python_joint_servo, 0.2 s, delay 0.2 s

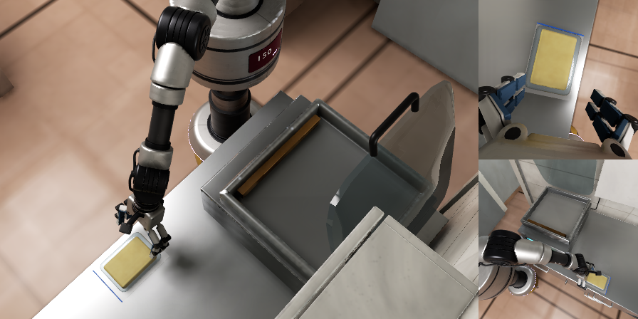R joints 65 72 62 -18 28 -140, 290 -637 53, 0 -35 -94, -100 0 0, 120. Torso joints 239. Camera 751 -750 1346, -30 32 -90, 73 69 0
arm.servo_j([1.128, 1.259, 1.086, -0.316, 0.496, -2.443])
arm.gripper.move(0.120)
torso.move(0.239)

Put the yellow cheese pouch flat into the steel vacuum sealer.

arm.servo_j([1.135, 1.438, 0.681, -0.223, 0.713, -2.559])
